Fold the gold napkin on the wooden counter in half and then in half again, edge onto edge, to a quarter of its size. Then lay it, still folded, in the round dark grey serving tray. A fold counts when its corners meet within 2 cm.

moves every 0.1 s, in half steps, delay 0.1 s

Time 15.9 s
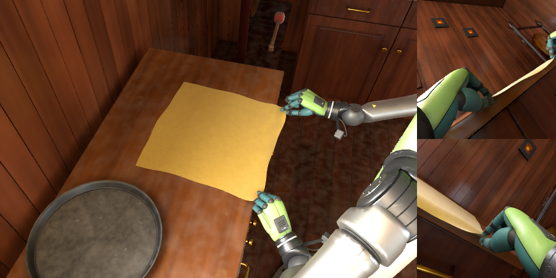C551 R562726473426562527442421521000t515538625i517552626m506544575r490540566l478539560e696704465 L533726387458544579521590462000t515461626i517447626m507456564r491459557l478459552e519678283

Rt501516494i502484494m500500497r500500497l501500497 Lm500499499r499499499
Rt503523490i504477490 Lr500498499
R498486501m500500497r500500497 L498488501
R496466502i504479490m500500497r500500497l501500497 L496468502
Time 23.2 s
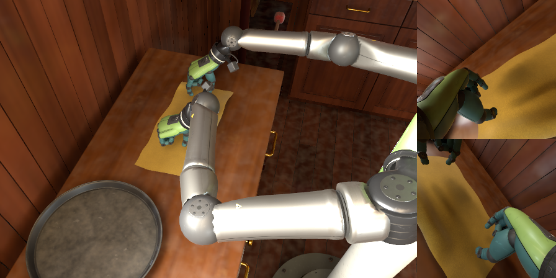C551 R489713481499600500402499481030t515516625i515577626m506543574r490540566l479539560e596662472 L471713428500600501597500477029t515484624i515423626m507457574r490460566l479461559e495659335

R503502501499500498500 L500500500500500500500
L500500500
hold
R498502501 L500504500
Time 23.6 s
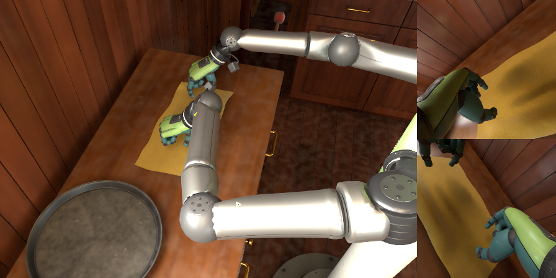C551 R490714481500600500402500481030t515516625i515577626m506543574r490540566l479539560e596662471 L472713428499600500597501477029t515484624i515423626m507457574r490460566l479461559e495660336

R498524501 L500524500
R500544500 L500544500
R500544500 L500544500
R500534500 L500534500e502508504
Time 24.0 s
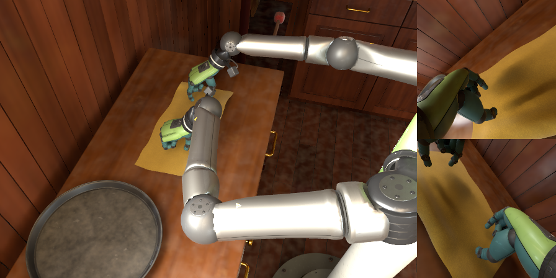C551 R490720481500600500402500481030t515516625i515577626m506543574r490540566l479539560e595664470 L471720428500600500597500477029t515484624i515423626m507457574r490460566l479461559e496662336

R500524500 L502526499
R500520500 L500518500
R500512500 L500510500
Rt500501500
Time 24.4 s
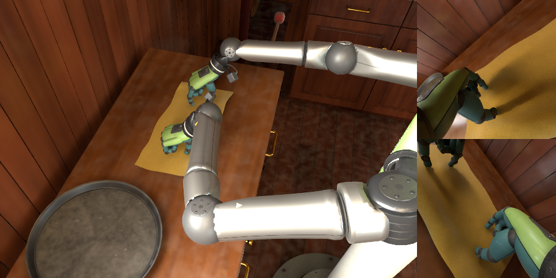C551 R490724481500600500402500481030t515515624i515577626m506543574r490540566l479539560e594666468 L472724428499600500597501477029t515484624i515423626m507457574r490460566l479461559e496663337

hold
Ri499500500
R503510501500502500500 L499508498500502500500
R515508493500510500500t500502500e533504533 L495506498500510500500
R529506482500520500500 L490504498498520501500
